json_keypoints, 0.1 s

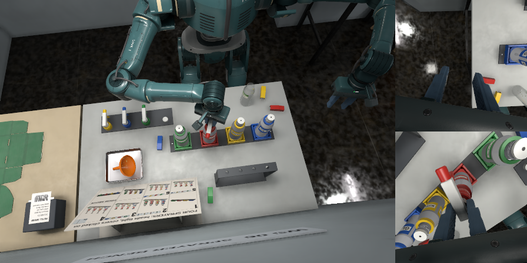R 425 -88 218, 0 0 -100, -50 -87 0, 20. L 434 375 254, 14 -4 -99, -26 -97 0, 40. Base. Camera 749 -167 1021, -34 3 -94, 13 99 -1
{"right": {"points": [424.8, -87.3, 337.7, 434.7, -70.5, 217.7, 414.9, -104.8, 217.8]}, "left": {"points": [417.7, 378.8, 372.9, 426.3, 345.4, 254.0, 441.8, 403.6, 254.1]}, "base": [0.0, 0.0, 0.000]}

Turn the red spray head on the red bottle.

{"right": {"points": [424.9, -87.3, 335.7, 436.4, -75.9, 215.7, 413.2, -99.4, 215.8]}, "left": {"points": [417.9, 378.7, 372.8, 426.5, 345.3, 254.0, 441.9, 403.6, 254.0]}, "base": [-0.2, -0.3, 0.000]}
